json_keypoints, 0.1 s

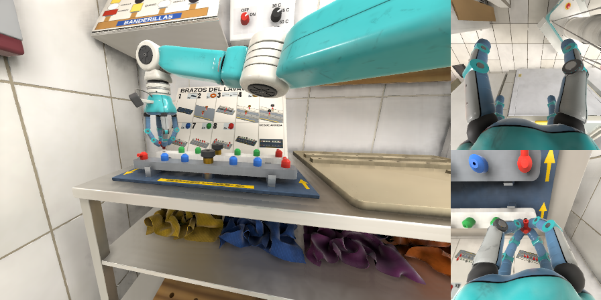R 611 -147 74, 1 0 -100, 100 -1 1, 11, tips 0 -12 123, 12 0 123, 0 12 123, -12 0 123. L 296 341 125, -1 0 -100, 0 -100 0, 126, tips 0 73 123, 73 0 123, 0 -73 123, -73 0 123. Base. Head -34 12. Camera 155 -53 138, 81 -55 -20, -56 -83 0
{"right": {"points": [609.2, -146.3, 193.5, 595.4, -146.6, 73.3, 626.3, -146.8, 73.7], "thumb": [0.0, -12.0, 122.8], "index": [12.0, 0.0, 123.4], "middle": [0.0, 12.2, 123.0], "ring": [-12.3, 0.0, 122.6]}, "left": {"points": [296.5, 340.8, 245.4, 295.9, 267.7, 125.4, 295.9, 413.8, 125.4], "thumb": [0.0, 72.7, 123.1], "index": [72.8, 0.0, 123.1], "middle": [0.0, -72.8, 123.1], "ring": [-72.8, 0.0, 123.1]}, "base": [0.0, 0.0, 0.000], "head": [-0.599, 0.203]}

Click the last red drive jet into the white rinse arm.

{"right": {"points": [609.2, -145.8, 185.2, 600.9, -146.1, 65.1, 620.9, -146.2, 65.4], "thumb": [1.0, 0.9, 115.7], "index": [-9.0, -1.0, 110.4], "middle": [3.0, -6.8, 112.0], "ring": [5.8, -1.0, 112.4]}, "left": {"points": [296.4, 340.8, 245.4, 295.8, 267.7, 125.4, 295.8, 413.8, 125.4]}, "base": [-0.2, 0.0, 0.000]}
